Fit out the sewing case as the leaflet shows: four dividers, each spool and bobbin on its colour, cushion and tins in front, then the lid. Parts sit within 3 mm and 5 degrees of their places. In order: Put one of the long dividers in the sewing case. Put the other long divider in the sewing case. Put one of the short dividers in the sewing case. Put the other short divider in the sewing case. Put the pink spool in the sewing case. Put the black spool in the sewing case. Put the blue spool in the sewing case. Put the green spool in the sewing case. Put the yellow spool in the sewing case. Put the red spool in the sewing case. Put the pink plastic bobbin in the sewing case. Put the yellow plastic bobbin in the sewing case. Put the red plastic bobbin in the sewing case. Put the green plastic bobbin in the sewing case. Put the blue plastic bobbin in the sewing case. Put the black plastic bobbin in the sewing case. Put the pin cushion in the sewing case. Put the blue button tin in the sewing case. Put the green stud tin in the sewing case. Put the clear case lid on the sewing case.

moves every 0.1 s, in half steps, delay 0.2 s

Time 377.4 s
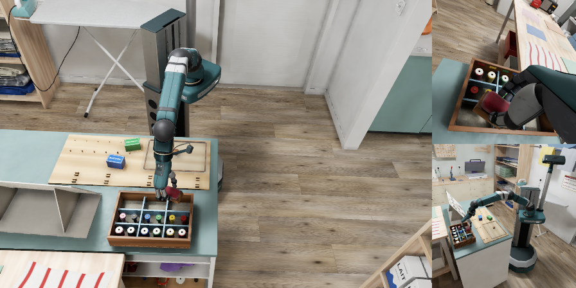C547 R473748421522597508464516408033t516522624i521570625m504570625e476684532

R524506499497470514500
R524504499497470514500
R523506497497472514500
R521518496497474511500
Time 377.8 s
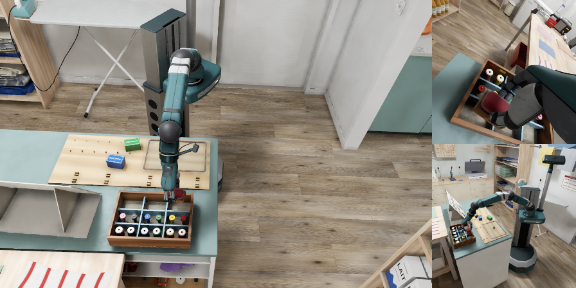C547 R477749421510599510483512402033t516522624i521570625m504570625e478684532

R520530497497478511500
R511534497
R504532499499496501500
R500526500
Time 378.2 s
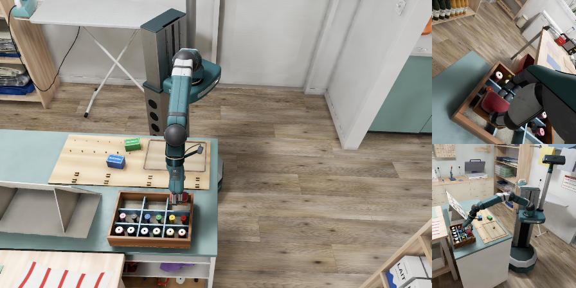C547 R481754420501600510497510401033t516522624i521570625m504570625e480685531

R500520500500500500500
hold
hold
hold
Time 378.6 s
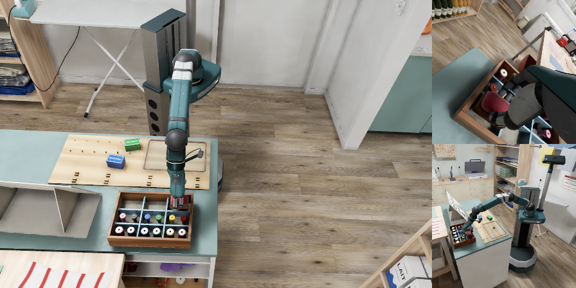C547 R481759420500600509497509400033t516522624i521570625m504570625e480687530

R500506503503500500500
R499512504506500500500
R497518503506500500500
R497518500503500500500
R499520501503500500500
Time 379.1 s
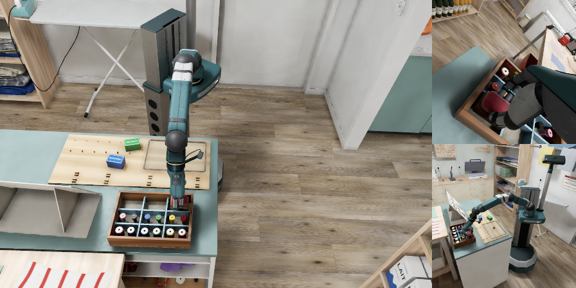C547 R481760420500599512497512401033t516522624i521570625m504570625e480688530

R500520503
R499518501
R499512501
R500506500
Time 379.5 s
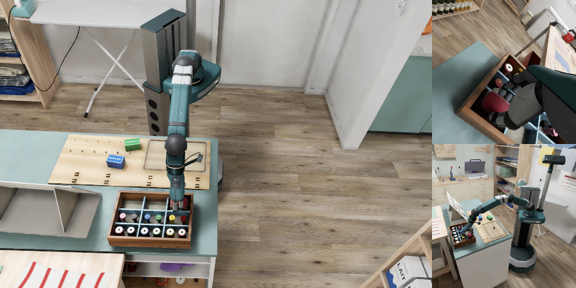C547 R480765421500599514497514401033t516522624i521570625m504570625e480690529

R500502500
hold
hold
R500500497
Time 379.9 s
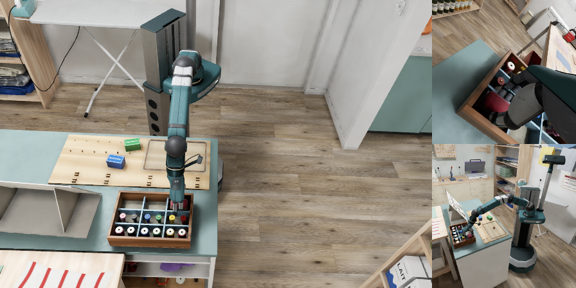C547 R480766421500599514497514401033t516522624i521570625m504570625e479690528

R500504494
R501506496t499513498i499491498
R501506499
hold
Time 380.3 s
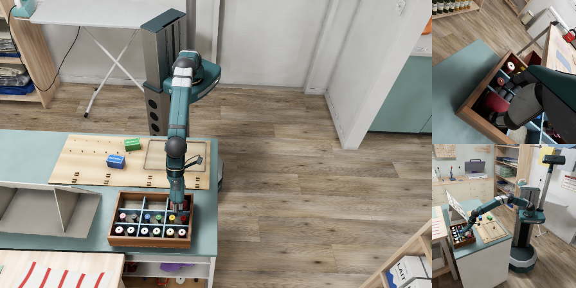C547 R480767420500599514497514401033t516522624i521570625m504570625e479691528

hold
hold
R500502503t501510498i500494499m500496499
Rt500504500i500498500m500499500
Rt500499500i500501500m500501500
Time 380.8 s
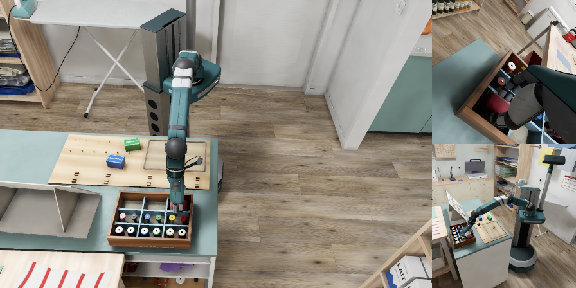C547 R480767420500599513497513401033t514521624i521569625m504570625e480691528

Rt500497500i500503500m500503500
Rt500497500i500504500m500504500
hold
Rt500497500
